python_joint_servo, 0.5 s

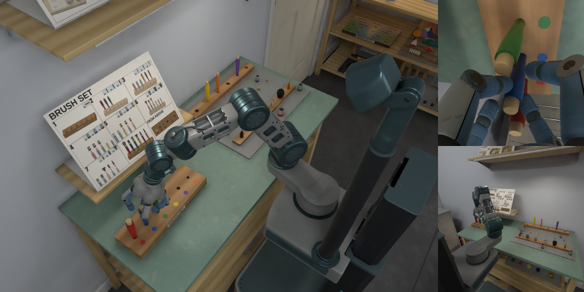R joints 11 -71 28 86 4 47 -76, 496 405 135, 20 25 -95, -69 73 5, 17, tips 0 -10 157, 37 0 157, 0 26 158, -37 0 158. Torso joints 594. Base. Camera -86 751 1184, 39 -52 -76, -80 -60 0
arm.servo_j([0.187, -1.231, 0.493, 1.506, 0.066, 0.819, -1.332])
arm.gripper.move(0.017)
arm.move_thumb(0.000, -0.010, 0.157)
arm.move_index(0.037, 0.000, 0.157)
arm.move_middle(0.000, 0.026, 0.158)
arm.move_ring(-0.037, 0.000, 0.158)
torso.move(0.594)
base.move(0.000, 0.000, 0.000)

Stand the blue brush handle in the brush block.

arm.servo_j([0.185, -1.231, 0.488, 1.505, 0.068, 0.826, -1.332])
arm.gripper.move(0.047)
arm.move_thumb(0.000, -0.032, 0.157)
arm.move_index(0.049, 0.000, 0.157)
arm.move_middle(0.000, 0.039, 0.157)
arm.move_ring(-0.049, 0.000, 0.158)
